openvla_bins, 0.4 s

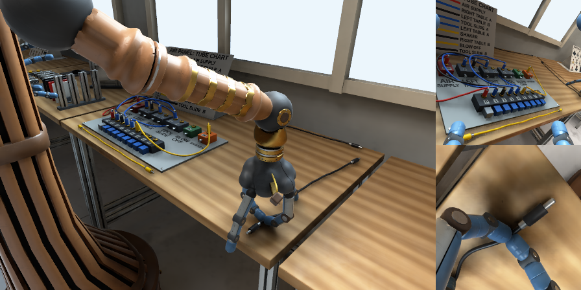R 115 185 750, 1 90 44, -71 -31 64, 0, tips 0 -9 165, 122 0 174, 0 9 165, -129 -1 170. L -663 -279 1167, 98 -10 16, 4 -71 -70, 195, tips 0 110 179, 110 0 179, 0 -109 179, -109 0 179. Camera 505, 0 -90 -44

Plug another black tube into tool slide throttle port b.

119 117 135 128 128 128 0 128 128 128 128 128 128 128 128 128 127 127 127 128 128 128 128 128 128 255 128 128 128 128 128 128 128 128 128 128 128 128
